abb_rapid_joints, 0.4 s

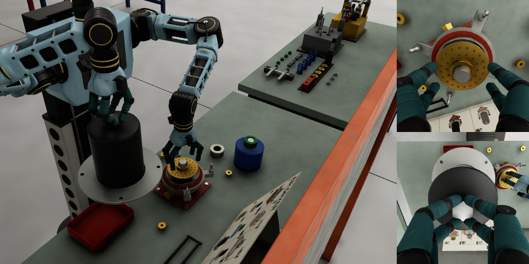R joints 133 56 -101 101 -62 110 137, 419 -262 448, 0 0 -100, 1 100 0, 3, tips 19 -9 130, 19 10 128, -19 8 127, -19 -9 127. L joints 98 13 -112 93 -83 69 142, 439 -2 140, 0 0 -100, 42 91 0, 75, tips 18 45 131, 19 -46 131, -19 -47 131, -19 47 132. Torso joints 732. Base. Camera 971 -743 953, -43 67 -61, 83 56 3
T_ROB_R: MoveAbsJ [132.6,56.2,-100.8,100.6,-62.0,109.6,137.4], vmax, fine, tool0;
T_ROB_R: g_MoveTo 2.5;
T_ROB_R: Set_thumb [18.6,-9.1,129.9];
T_ROB_R: Set_index [18.6,9.7,127.6];
T_ROB_R: Set_middle [-18.6,8.5,127.3];
T_ROB_R: Set_ring [-18.6,-8.7,127.3];
T_ROB_L: MoveAbsJ [97.6,13.0,-112.2,92.5,-83.2,69.2,141.7], vmax, fine, tool0;
T_ROB_L: g_MoveTo 74.5;
T_ROB_L: Set_thumb [18.4,44.5,131.3];
T_ROB_L: Set_index [18.6,-46.2,131.2];
T_ROB_L: Set_middle [-18.6,-46.6,131.1];
T_ROB_L: Set_ring [-18.6,47.4,131.6];
Set_torso [732.5];
Set_base [0.0,0.0,0.0];

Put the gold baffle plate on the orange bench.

T_ROB_R: MoveAbsJ [133.0,55.9,-100.5,100.2,-61.6,110.1,137.5], vmax, fine, tool0;
T_ROB_R: g_MoveTo 0.0;
T_ROB_R: Set_thumb [14.3,7.0,121.5];
T_ROB_R: Set_index [18.6,-6.7,117.5];
T_ROB_R: Set_middle [-18.6,-12.3,114.5];
T_ROB_R: Set_ring [-18.6,12.9,113.5];
T_ROB_L: MoveAbsJ [95.2,12.1,-113.7,91.1,-85.0,67.3,141.3], vmax, fine, tool0;
T_ROB_L: g_MoveTo 45.4;
T_ROB_L: Set_thumb [18.4,32.3,131.2];
T_ROB_L: Set_index [18.6,-29.6,131.1];
T_ROB_L: Set_middle [-18.6,-29.9,131.1];
T_ROB_L: Set_ring [-18.6,30.3,131.5];
Set_base [0.1,0.0,0.0];
